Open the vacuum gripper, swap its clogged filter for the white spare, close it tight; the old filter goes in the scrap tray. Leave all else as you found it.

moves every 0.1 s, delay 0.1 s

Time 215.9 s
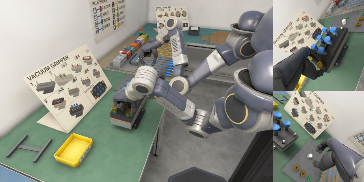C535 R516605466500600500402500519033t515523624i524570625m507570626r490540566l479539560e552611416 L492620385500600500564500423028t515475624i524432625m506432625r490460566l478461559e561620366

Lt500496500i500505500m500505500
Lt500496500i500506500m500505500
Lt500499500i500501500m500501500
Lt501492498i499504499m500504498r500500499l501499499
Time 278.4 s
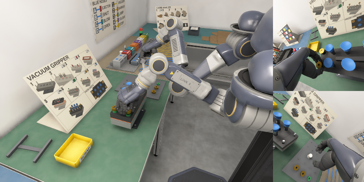C535 R516605466500600500402500520033t515523624i524570625m507570626r490540566l479539560e552611416 L492619385501600500594499533018t515471624i524438625m506436626r490459565l479461558e584605378

L501498499500471501500m499513495r500500497l500500497
L501498499500490500500r500500497
Lt501485495i499506498m499512495r500500497l500500498
Lt500488497i499504499m500510496r500500497l500499498
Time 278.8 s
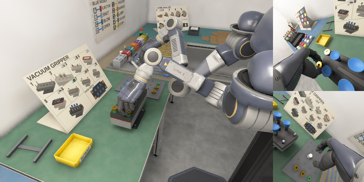C535 R516605466500600500402500519033t515523624i524570625m507570626r490540566l479539560e552611416 L491619385500600500577500564017t515470624i524439625m506436626r490459561l479461555e582600383

Lt500486496i499505499m500511496l500499498
Lt501484495i499507498m499512495r500499497l500499498
Lt500486496i499506498m499511495l500499498
Lt501484495i499506498m499512495
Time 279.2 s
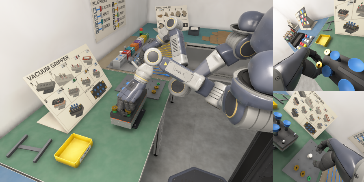C535 R516605466500600500402500519033t515523624i524570625m507570626r490540566l479539560e552611416 L491619385500600500577500564018t515470624i524439625m506436626r490459557l479459552e582599383

Lt500487496i499505498m500510496r500499499
Lt500495499i500502500m500503499r500500501
Lt500501500i500499500m500499500l500501501
Lt500502500i500498500m500498500
Lt500503500i500497500m500497500
Lt500504500i500496500m500496500
Lt500506500i500493500m500493499r500501503l501501502
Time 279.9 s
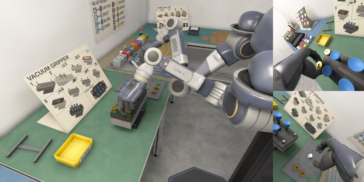C535 R517605466500600500402499519033t515523624i524570625m507570626r490540566l479539560e552611416 L492619385500600500577500564024t515473624i524435625m506433626r490459558l478460552e582599383

Lm500495499r500503503l501502503
Li500496500r500501505l500501505
Lr500500504l500500504
L501500498500504500500r500499503
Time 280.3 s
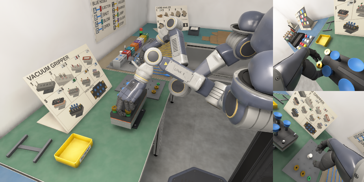C535 R516605466500600500402500519033t515523624i524570625m507570626r490540566l479539560e552611416 L491619385500600500577500564035t515478624i524429625m506427625r491461562l479461557e582599383

L501500499500522500500m500501500r500500502l501500502
L501500499501541500500r500500502l500500502
L501500498501549500500
L501500498500550501500
